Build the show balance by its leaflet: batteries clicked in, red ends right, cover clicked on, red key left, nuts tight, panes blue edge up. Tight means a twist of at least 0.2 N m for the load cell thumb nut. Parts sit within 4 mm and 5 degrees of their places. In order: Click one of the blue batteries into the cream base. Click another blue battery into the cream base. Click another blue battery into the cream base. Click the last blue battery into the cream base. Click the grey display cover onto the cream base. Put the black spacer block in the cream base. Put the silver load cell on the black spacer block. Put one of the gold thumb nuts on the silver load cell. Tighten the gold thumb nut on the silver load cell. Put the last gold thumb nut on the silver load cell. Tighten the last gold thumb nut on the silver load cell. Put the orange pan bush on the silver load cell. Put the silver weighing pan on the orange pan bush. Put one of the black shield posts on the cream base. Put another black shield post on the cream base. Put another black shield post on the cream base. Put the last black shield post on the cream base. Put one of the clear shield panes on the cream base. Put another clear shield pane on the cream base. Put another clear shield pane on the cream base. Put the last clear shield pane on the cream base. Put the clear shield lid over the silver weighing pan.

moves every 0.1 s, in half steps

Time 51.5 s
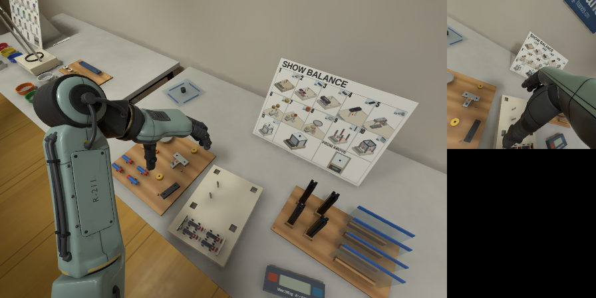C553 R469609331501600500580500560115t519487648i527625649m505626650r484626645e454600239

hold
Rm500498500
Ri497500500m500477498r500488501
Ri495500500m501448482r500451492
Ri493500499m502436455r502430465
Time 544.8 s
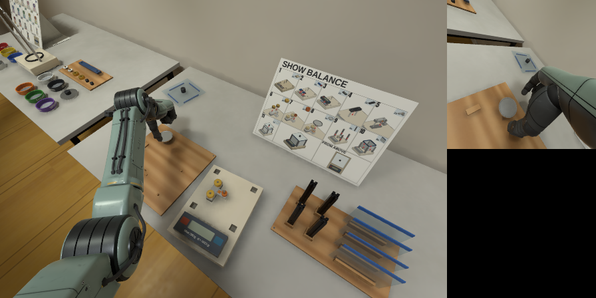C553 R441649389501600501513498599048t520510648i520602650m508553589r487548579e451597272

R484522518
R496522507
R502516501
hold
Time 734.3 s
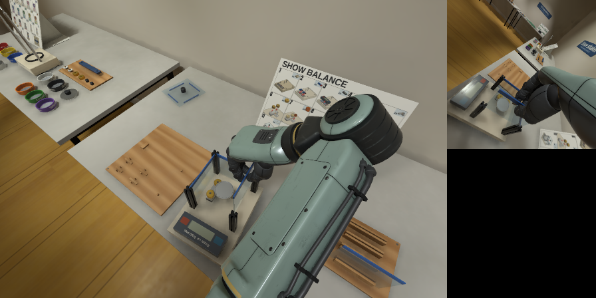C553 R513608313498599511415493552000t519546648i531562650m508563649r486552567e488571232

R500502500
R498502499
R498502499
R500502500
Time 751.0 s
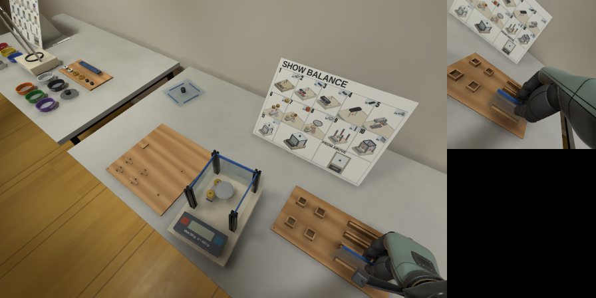C553 R584643273500600500559500581000t520546649i531564651m508565649r487549579e492575212

Rt502520493i497490496m499492496
Rr500500497
Ri497489496r500500497
Rr500500497
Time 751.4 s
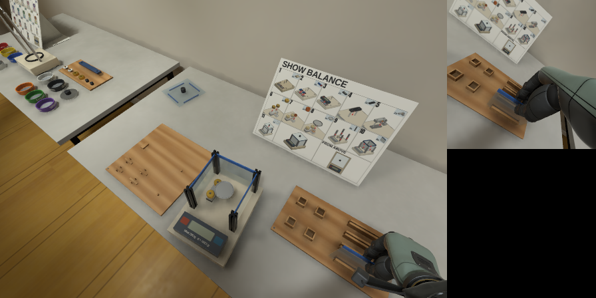C553 R584643273500600500559500581000t519547648i531564651m507565649r487549574e492575212

Rr500501497
Rr500501497
hold
Rm500493497r500501497
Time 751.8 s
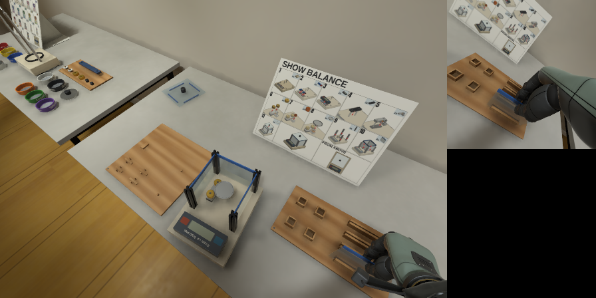C553 R584643273500600500559500581000t519547648i531564651m507564649r487550570e492575212

hold
R500496500
R500492500r500501498
R500486500
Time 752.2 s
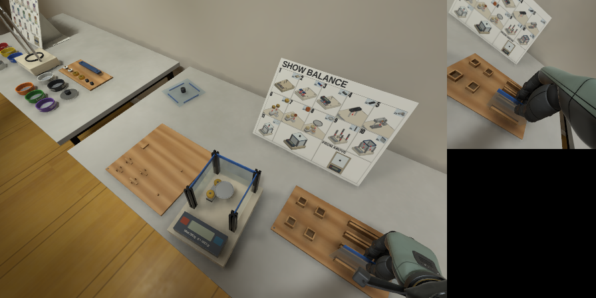C553 R584642273500600500559500581000t519547648i531564651m508564649r487551568e492575212

R500482500
R500478500
R500476500
R500484500
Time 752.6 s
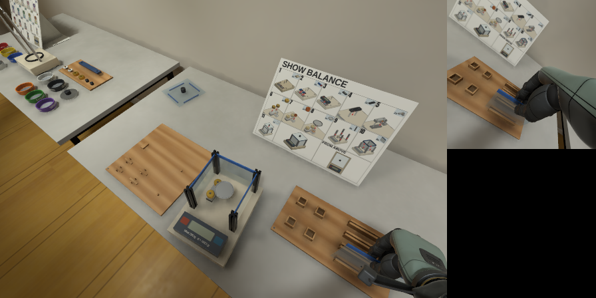C553 R584637273501600500559499581000t519547648i531564650m508565649r487552567e491575211

R500494500
hold
hold
R500490500
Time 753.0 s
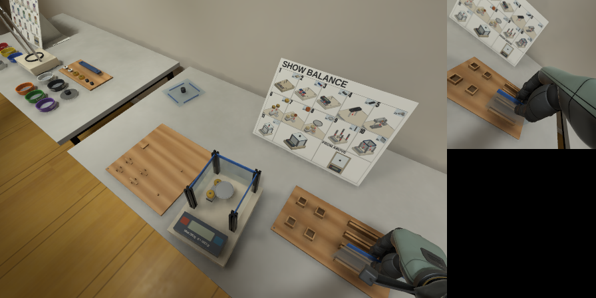C553 R584637273500600500559500581000t519547648i531563650m508565649r487552567e491575211

R500480500
R500468500
R499460502
R491454504
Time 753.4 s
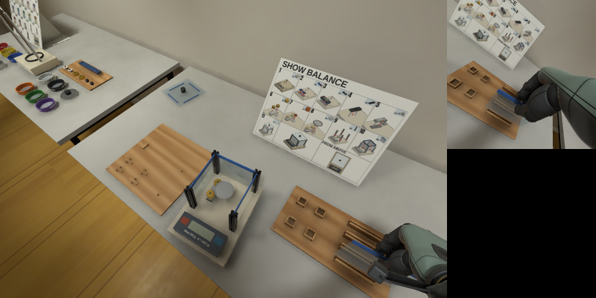C553 R584629273500600500559500581000t519547648i531563650m508565650r487552567e491576211

R480454509500500500500
R465460513501498498500
R453468518501496498500
R447472520
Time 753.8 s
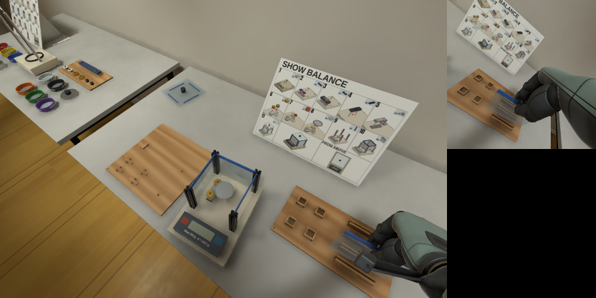C553 R576621276502600501558498582000t519547648i531563650m508565650r487552567e486577211

R445474522500496500500
R447472520501496498500
R447472520501496498500
R447472520501496498500
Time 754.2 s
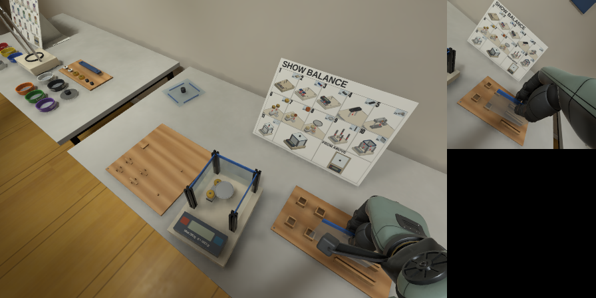C553 R564614281504600502555496583000t519547648i531563650m508565650r487552567e478579209

R448472519501496498500
R445474519500496500500
R445474522500496500500
R447474520501496498500
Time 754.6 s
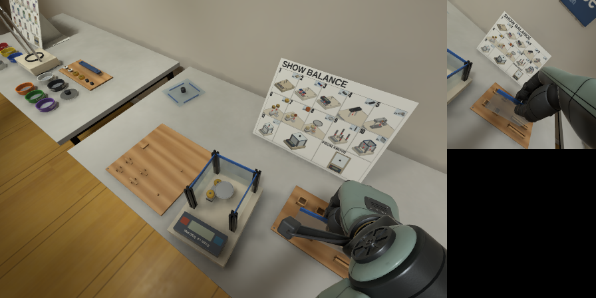C553 R552608285505600502553495585000t519547648i531563650m508565650r487552567e472580208

R447472520501496498500
R445472519501496498500
R444472521
R444478521500498500500
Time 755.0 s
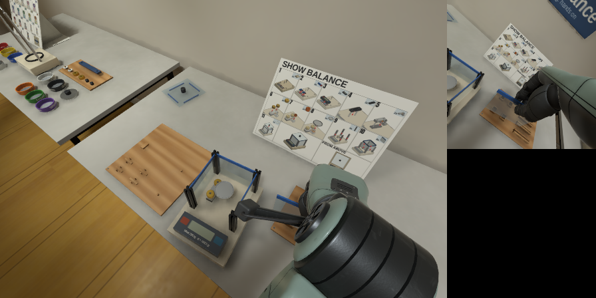C553 R539602290507600503551494586000t519547648i531563650m508565650r487552567e467581206

R443484523500496500500
R443490523
R443496523
R441502522
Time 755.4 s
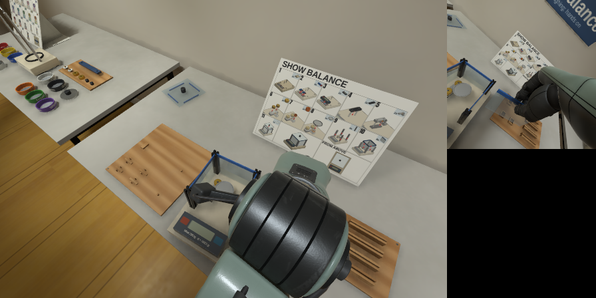C553 R526601295507600503550494586000t519547648i531563650m508565650r487552567e464582204

R441502522
R440502523
R440502523
R440500523
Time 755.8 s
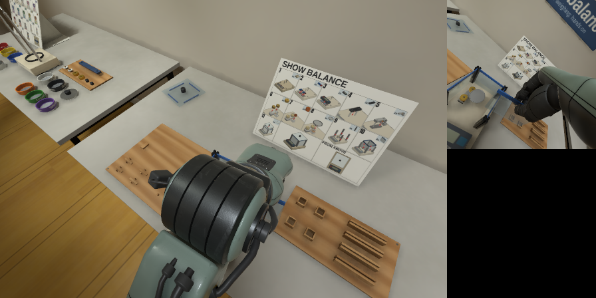C553 R513601300507600503550494586000t519547648i531563650m508565650r487552567e461582201

R440500523
R441500522
R439500521
R438500522
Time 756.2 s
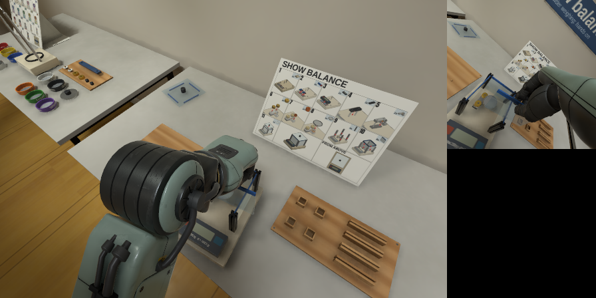C553 R499601305508600503550494586000t519547648i531563650m508565650r487552567e460582201

R441502522
R453504518
R465506513
R479510508
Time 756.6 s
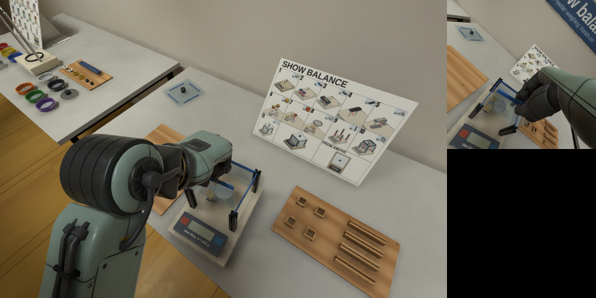C553 R490602308508600503550494586000t519547648i531563650m508565650r487552567e459582201

R491512504
R497510501
hold
hold
hold
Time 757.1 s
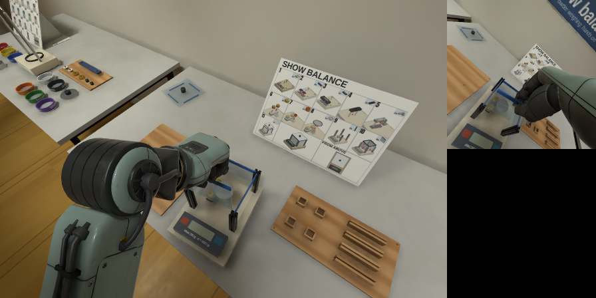C553 R489604309507600503550494587000t519547648i531563650m508565650r487552567e459582201

R501500498501504498500
R499500497501506498500
R497502498501506498500
R498504499503506499500
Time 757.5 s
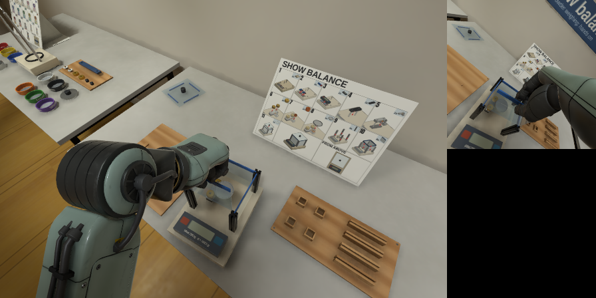C553 R489604308508600503553493585000t519547648i531563650m508565650r487552567e459582200

R498504499
R500504500
R500504500
R501504498
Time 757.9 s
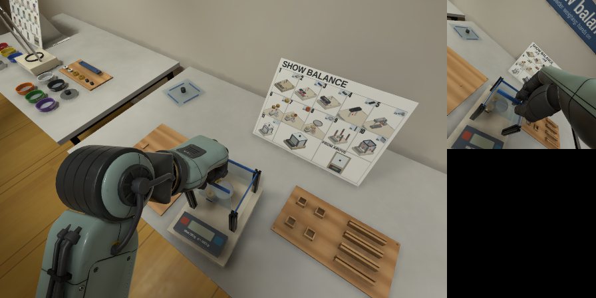C553 R489605308508600504554492584000t519547648i531563650m508565650r487552567e459582199

hold
Rt504518493i498489495m499493497
hold
hold
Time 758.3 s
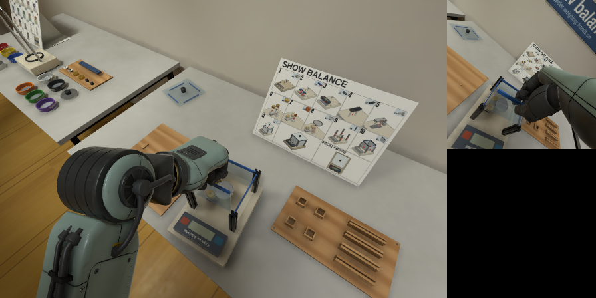C553 R489606308508600504554492584000t520547648i531563650m508565650r487552567e459582199

R500500500
R500502500
hold
R500502500
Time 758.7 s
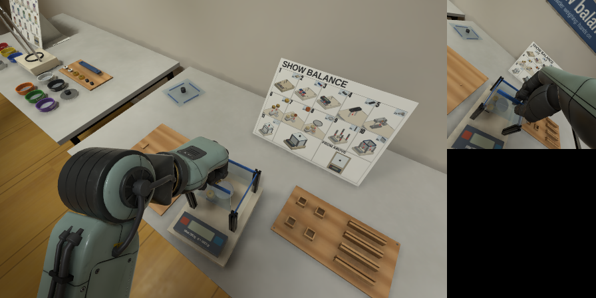C553 R489606308508600504554492584000t520547648i532563650m508565650r487552567e459582199

R500504500
R500504500
R500502500
R500502500
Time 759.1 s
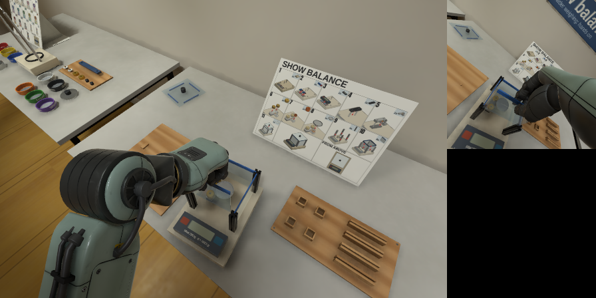C553 R489607308508600504554492584000t520547648i532563650m508565650r487552567e459582199

R500504500
hold
R500502500
hold
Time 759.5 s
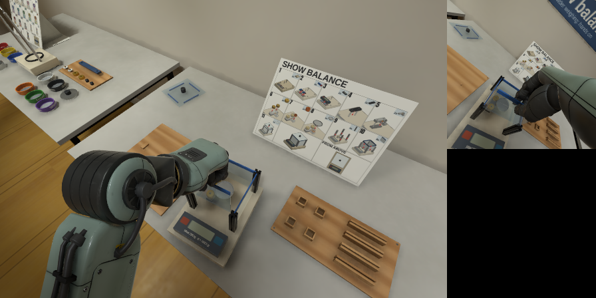C553 R489607308508600504554492584000t520547648i532563650m508565650r487552567e459582198

R497502501
hold
R497502501
R500502500
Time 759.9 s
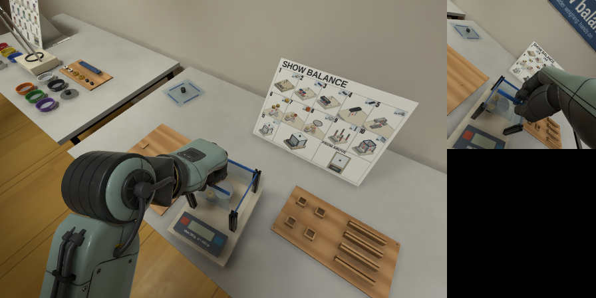C553 R488608308508600504554492584000t520547648i532563650m508565650r487552567e459582198

R500504500
R500504500
R500504500
R500504500
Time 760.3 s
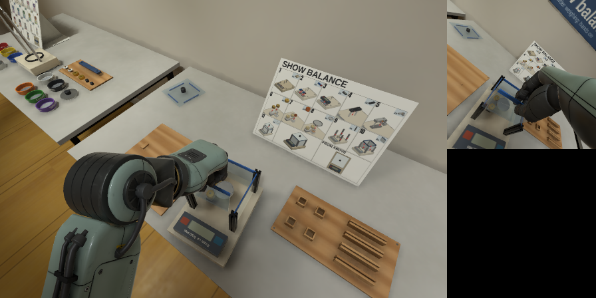C553 R488608308508600504554492584000t519547648i532563650m508565650r487552567e459582198

R500504500
R500500500
hold
hold
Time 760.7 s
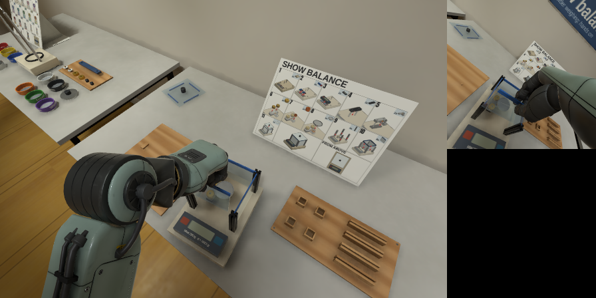C553 R488608308508600504554492584000t519547648i532563650m508565650r487552567e459582198

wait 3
R500498500
R500494500
R500492500
R500488500498500499500
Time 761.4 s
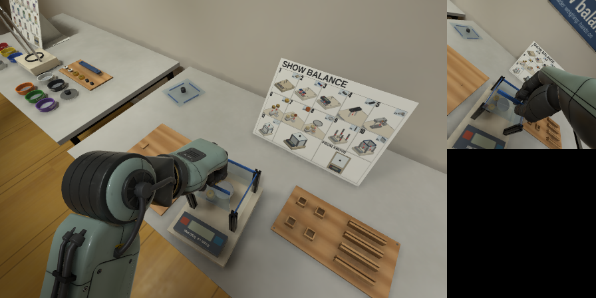C553 R488607308508600504554492584000t520547648i532563650m508565650r487552567e459582198

R500486500
R500486500
R500488500
R500490500
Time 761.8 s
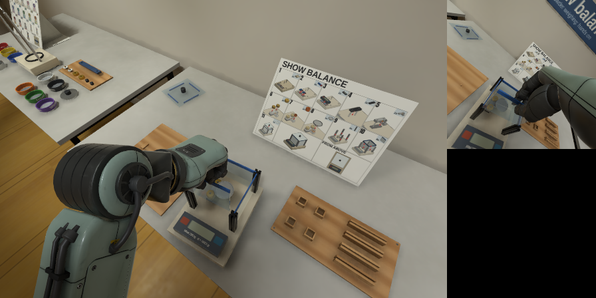C553 R488605308509600504554492584000t520547648i532563650m508565650r487552567e459582200

hold
hold
hold
R500500500499502497500
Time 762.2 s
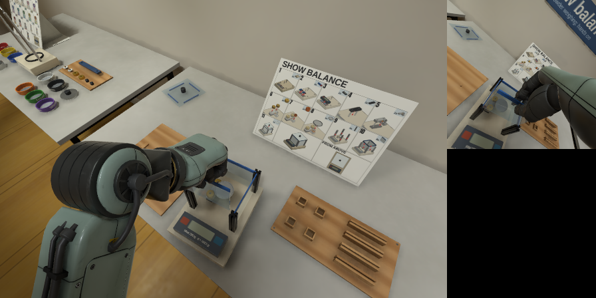C553 R489604308509600504554492584000t520547648i532563650m508565650r487552567e459582200

hold
R500502500500504496500
R501502498499504494500
R500502500499504494500m500491496
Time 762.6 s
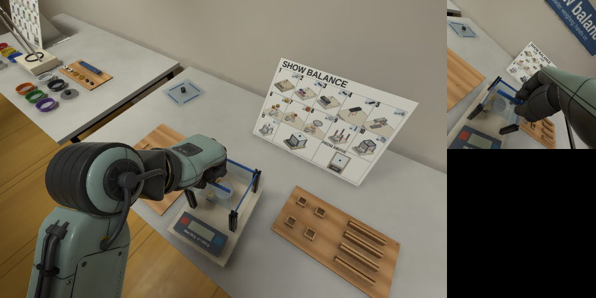C553 R489604308512599503556491582000t520547648i532563650m508565650r487552567e459582200

R500502500499504494500
R500504500
R500504500
R500506500
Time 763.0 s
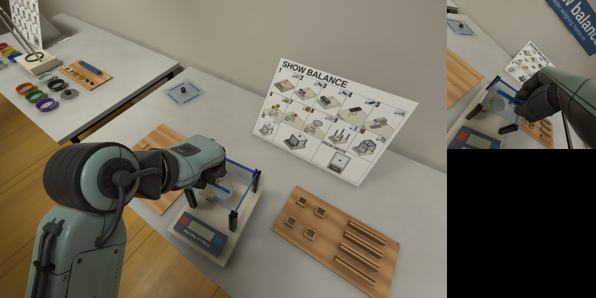C553 R489605308514599502557490582000t520547648i532563650m508565650r487552567e459582200

R500506500
hold
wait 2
R501502498
hold
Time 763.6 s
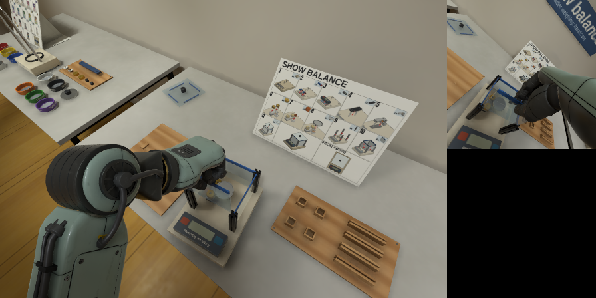C553 R489606308514599502557490582000t520547648i532563650m508565650r487552567e459582200

R503502499
R503502499
hold
hold
